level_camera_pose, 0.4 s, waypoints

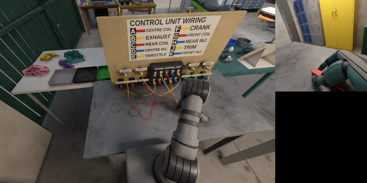R 476 696 375, 73 57 37, 46 0 -89, 5, tips 13 27 105, 13 52 106, 5 37 62. Base. Head -8 49. Camera 707, 0 75 66, 100 0 0
R619674344573557537546500411005t500500500i500500500m500500500 B500500500 E500500

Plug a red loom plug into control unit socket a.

R619674344573557537546500411000t500509497i501491497m500500497 B500501500
